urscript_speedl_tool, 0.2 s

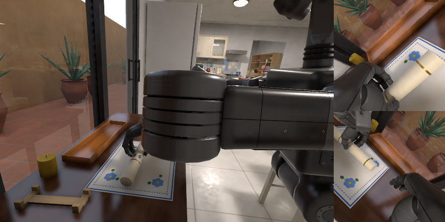R 48 237 719, 0 100 0, -99 0 -12, 96, tips 15 -12 123, 21 106 124, 4 106 125, -13 107 122, -28 104 102. L -82 314 516, 0 100 -1, 98 0 -21, 32, tips 15 -23 124, 21 -70 125, 4 -69 125, -13 -66 121, -28 -65 109. Base. Camera 1145, 2 28 96, 100 -6 0

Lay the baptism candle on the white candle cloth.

speedl(in_tool([0.000, 0.000, 0.000, 0.00, 0.00, 0.00]), a=5) # right
rq_move(0) # right
set_thumb([0.000, 0.000, 0.000]) # right
set_index([0.000, 0.000, 0.000]) # right
set_middle([0.000, 0.000, 0.000]) # right
set_ring([0.000, 0.000, 0.000]) # right
set_little([0.000, 0.000, 0.000]) # right
speedl(in_tool([0.010, 0.000, -0.001, 0.00, -0.19, -0.08]), a=5) # left
rq_move(209) # left
set_thumb([0.000, 0.000, 0.000]) # left
set_index([0.000, 0.000, 0.000]) # left
set_middle([0.000, 0.000, 0.000]) # left
set_ring([0.000, 0.000, 0.000]) # left
set_little([0.000, 0.000, 0.000]) # left
set_base([0.000, 0.000, 0.00])
